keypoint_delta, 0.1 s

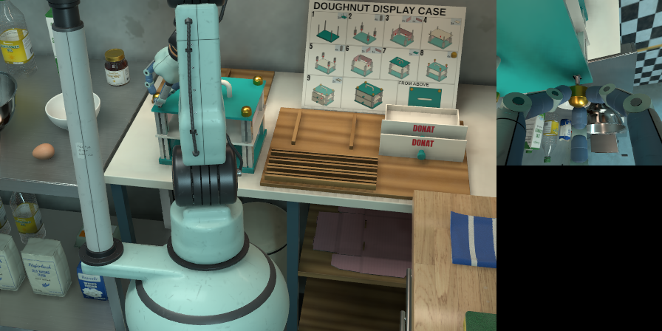R -245 883 1420, -44 86 24, -79 -25 -55, 18, tips 0 -18 146, 14 9 146, -14 8 145. Base. Camera 1088, -2 61 79, 100 3 0

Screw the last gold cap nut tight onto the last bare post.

R501501500487495492511502508t500505498i494495497m504497498 B500500500
